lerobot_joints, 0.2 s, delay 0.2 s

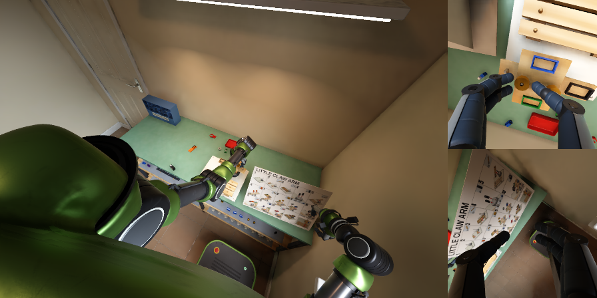R joints 17 -20 142 35 -83 129, 400 -242 1151, 26 -1 -97, -75 -63 -19, 41, tips 0 -30 145, 12 28 147, -12 29 147. L joints -6 29 54 -31 -91 -73, 627 202 948, 3 -14 -99, -15 98 -14, 30, tips 0 24 145, 12 -23 147, -12 -23 147. Torso joints 826. Base. Camera 100 34 1824, 54 28 -79, 46 -89 0
{"right_j1.pos": 16.7, "right_j2.pos": -20.2, "right_j3.pos": 142.5, "right_j4.pos": 35.3, "right_j5.pos": -82.6, "right_j6.pos": 128.9, "right_grip.pos": 33, "right_thumb_x.pos": 0.0, "right_thumb_y.pos": -29.9, "right_thumb_z.pos": 145.1, "right_index_x.pos": 11.5, "right_index_y.pos": 28.5, "right_index_z.pos": 146.6, "right_middle_x.pos": -11.5, "right_middle_y.pos": 28.8, "right_middle_z.pos": 146.9, "left_j1.pos": -6.0, "left_j2.pos": 29.3, "left_j3.pos": 53.8, "left_j4.pos": -30.9, "left_j5.pos": -91.4, "left_j6.pos": -73.4, "left_grip.pos": 23, "left_thumb_x.pos": 0.0, "left_thumb_y.pos": 24.0, "left_thumb_z.pos": 145.0, "left_index_x.pos": 11.5, "left_index_y.pos": -22.5, "left_index_z.pos": 146.6, "left_middle_x.pos": -11.5, "left_middle_y.pos": -23.0, "left_middle_z.pos": 146.5, "t1.pos": 825.7, "forward.pos": 0.0, "left.pos": 0.0, "turn_left.pos": 0.0}

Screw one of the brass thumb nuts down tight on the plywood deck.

{"right_j1.pos": 16.7, "right_j2.pos": -20.2, "right_j3.pos": 142.5, "right_j4.pos": 35.3, "right_j5.pos": -82.6, "right_j6.pos": 128.9, "right_grip.pos": 33, "right_thumb_x.pos": 0.0, "right_thumb_y.pos": -29.2, "right_thumb_z.pos": 145.1, "right_index_x.pos": 11.5, "right_index_y.pos": 28.6, "right_index_z.pos": 146.5, "right_middle_x.pos": -11.5, "right_middle_y.pos": 29.5, "right_middle_z.pos": 146.8, "left_j1.pos": -3.5, "left_j2.pos": 34.9, "left_j3.pos": 44.5, "left_j4.pos": -11.8, "left_j5.pos": -108.2, "left_j6.pos": -22.6, "left_grip.pos": 24, "left_thumb_x.pos": 0.0, "left_thumb_y.pos": 24.3, "left_thumb_z.pos": 145.3, "left_index_x.pos": 11.5, "left_index_y.pos": -21.8, "left_index_z.pos": 146.5, "left_middle_x.pos": -11.5, "left_middle_y.pos": -22.3, "left_middle_z.pos": 146.4, "t1.pos": 825.7, "forward.pos": 0.0, "left.pos": 0.0, "turn_left.pos": 0.0}
